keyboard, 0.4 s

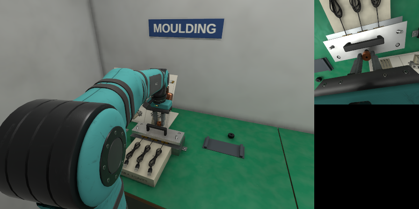R -4 481 691, 0 100 0, -91 0 41, 25. Base. Camera 1382, -2 48 88, 100 3 0

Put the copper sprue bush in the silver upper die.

> d1 f2 x25
